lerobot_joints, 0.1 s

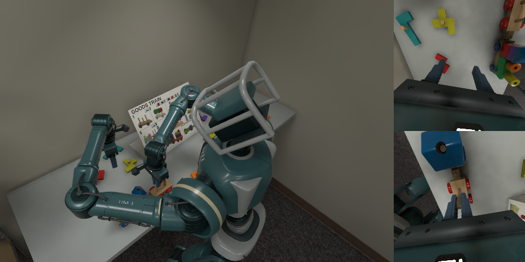R joints 102 -3 -103 102 -81 74 24, 310 93 94, 0 0 -100, 98 -20 0, 9. L joints 90 33 -81 88 -90 99 -61, 509 150 166, 0 -1 -100, -90 44 0, 65. Torso joints 405. Base. Camera -111 532 938, 37 -65 -66, -83 -55 8
{"right_j1.pos": 102.3, "right_j2.pos": -3.1, "right_j3.pos": -103.2, "right_j4.pos": 102.0, "right_j5.pos": -80.6, "right_j6.pos": 74.4, "right_j7.pos": 24.1, "right_grip.pos": 8, "left_j1.pos": 90.4, "left_j2.pos": 33.0, "left_j3.pos": -80.9, "left_j4.pos": 87.6, "left_j5.pos": -89.9, "left_j6.pos": 99.1, "left_j7.pos": -61.4, "left_grip.pos": 59, "t1.pos": 405.1, "forward.pos": 0.0, "left.pos": 0.0, "turn_left.pos": 0.0}

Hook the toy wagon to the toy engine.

{"right_j1.pos": 102.3, "right_j2.pos": -3.1, "right_j3.pos": -103.2, "right_j4.pos": 102.0, "right_j5.pos": -80.5, "right_j6.pos": 74.5, "right_j7.pos": 24.1, "right_grip.pos": 20, "left_j1.pos": 90.4, "left_j2.pos": 33.0, "left_j3.pos": -80.9, "left_j4.pos": 87.6, "left_j5.pos": -89.9, "left_j6.pos": 99.1, "left_j7.pos": -61.4, "left_grip.pos": 59, "t1.pos": 405.1, "forward.pos": -0.1, "left.pos": -0.1, "turn_left.pos": 0.0}
